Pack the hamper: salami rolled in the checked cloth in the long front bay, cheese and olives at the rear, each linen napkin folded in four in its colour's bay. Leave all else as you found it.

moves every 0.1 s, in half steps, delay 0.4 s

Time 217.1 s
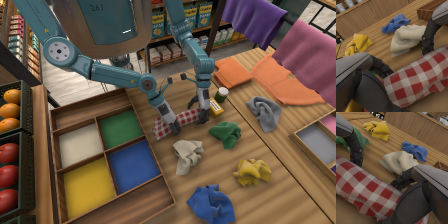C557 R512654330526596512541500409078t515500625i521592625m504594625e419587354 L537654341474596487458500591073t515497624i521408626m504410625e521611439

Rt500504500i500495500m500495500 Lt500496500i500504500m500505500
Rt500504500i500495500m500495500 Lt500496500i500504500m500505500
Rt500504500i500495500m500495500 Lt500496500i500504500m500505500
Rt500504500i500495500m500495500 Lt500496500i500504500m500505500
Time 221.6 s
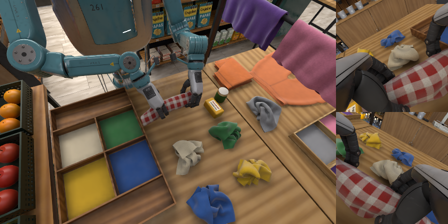C557 R497633335527595512542500409044t515512624i521572625m504570626e400583342 L522633345474596488458500591042t515491624i522433626m504435626e518612442

R451496505e453496493 L451494505e494502501
R451498505e452498494 L449496506i499518494e501500502
R451498505 L448496504e497502499
R448498504 L448496504501500502500e498500496
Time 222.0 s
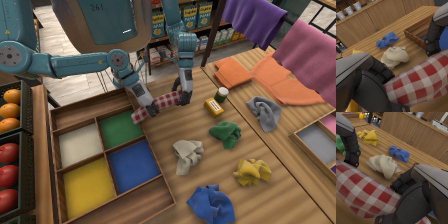C557 R487632336527595512542500409044t515512624i521572625m504570626e391583340 L512632347474596488458500591042t515491624i522433626m504435626e513614442

R445498504 L445496504e495500496
R446498505 L445498504e493500495
R448498504 L447498503e496500493
R447500503 L447496503e495500491
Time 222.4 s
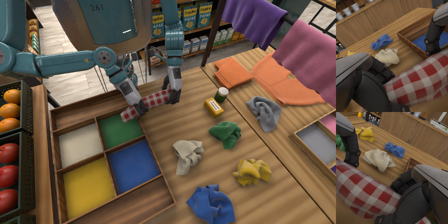C557 R477632337527595512542500409044t515512624i521572625m504570626e383583339 L503632348474596488458500591042t515491624i522433626m504435626e513614443

R447500503 L447498503e492500489
R447500503 L447498503e495498487
R450500504 L448498504e501496484
R452500503 L450498504e504496482
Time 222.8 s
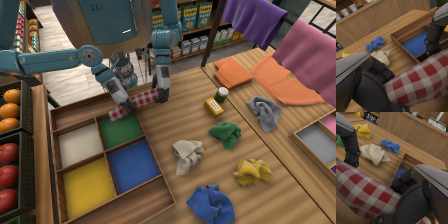C557 R464632338527595512542500409044t515512624i521572625m504570626e369581340 L490631348473596488458500591042t515491624i522433626m504435626e511614441

R452500503 L450498504e502494478
R452500503 L450500504e501494477
R452500503 L451500501e493496479
R451502501 L451502501e480500483
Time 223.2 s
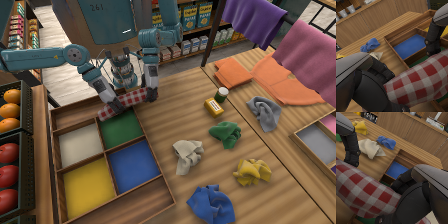C557 R453632338527595512542500409044t515512624i521572625m504570626e357578342 L479631349474596488458500591042t515491624i522433626m504435626e511614438

R451504501 L449502502e471502488
R452504503 L450502504
R452504503 L452502503
R451504501 L451504501
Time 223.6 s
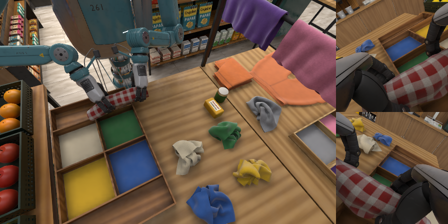C557 R443632339527595512542500409044t515512624i521572625m504570626e347574345 L468632349473596488458500591042t515491624i522433626m504435626e509613434

R451504501 L451504501
R451506501 L451504501
R451508501 L451506501
R451506501 L451506501e474496484
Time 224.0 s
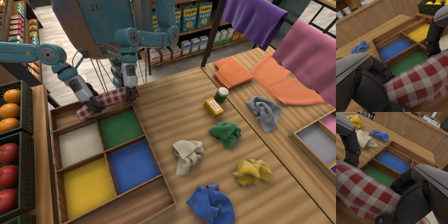C557 R433633339527595513542500409044t515512624i521572625m504570626e340571348 L459632350473596488458500591042t515491624i522433626m504435626e504614433

R451506501 L451506501e485492476
R457506500 L457504500e492490472
R468506499 L466502500e495492478
R479504499 L478502500e497494486
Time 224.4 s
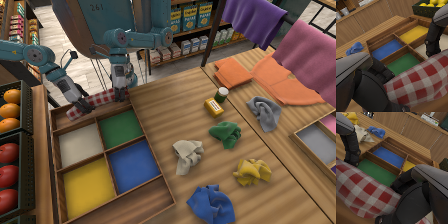C557 R421634339527595513542500409044t515512624i521572625m504570626e329564355 L447634350473596488458500591042t515491624i522433626m504435626e495614430

hold
hold
hold
hold
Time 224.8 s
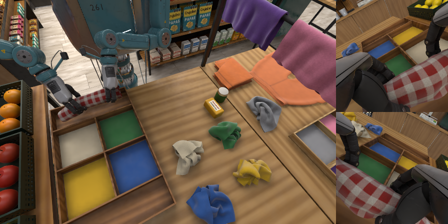C557 R414635339527595513542500409044t515512624i521572625m504570626e324560359 L440635350474596488458500591042t515491624i522433626m504435626e493612426

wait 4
R500500500 L500500500
R500504500 L500504500
R500508500 L500508500e510498493
R501510502 L499510503e513496491
R501510502 L499510503e512496494
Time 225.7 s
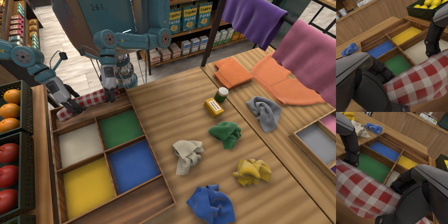C557 R414636339527595513542500409044t515512624i521572625m504570626e324559359 L439635350473596488458500591042t515491624i522433626m504435626e493612425

R501510502 L500510500e509498495
R499512503 L500510500e505500497
R499512503 L498510501e503500501
R501510502 L499510503
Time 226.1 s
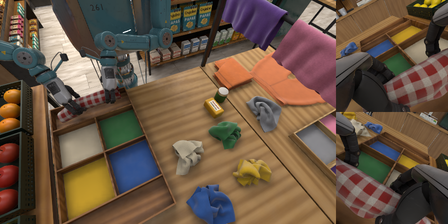C557 R414638339527596513542500409044t515512624i521572625m504570626e324560359 L439637350473596488458500591042t515491624i522433626m504435626e495612424

R501510502 L499510503
R501510502 L499510503
R499510503498500501500 L498510501
R499510503 L499510503
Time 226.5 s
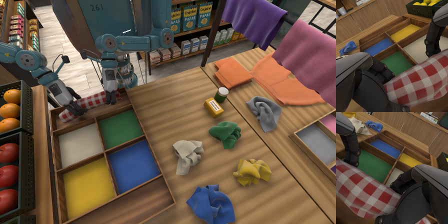C557 R414640339527595513542500409044t515512624i521572625m504570626e325561359 L439639350473596488458500591042t515491624i522433626m504435626e496612424

R501510502 L499510503
R501510502 L499512503
R499510503 L499510503
R499510503 L499510503
